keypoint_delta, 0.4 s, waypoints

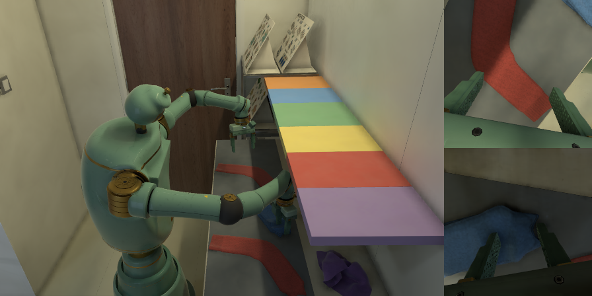R 208 894 962, 0 100 0, 36 0 -93, 50. L 78 764 1369, 5 98 -17, -95 -1 -32, 90. Base. Camera 1767, -2 49 87, 100 3 0

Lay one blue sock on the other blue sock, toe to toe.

R500503500501499500501499500 L500500500501499500501499501 B500500500
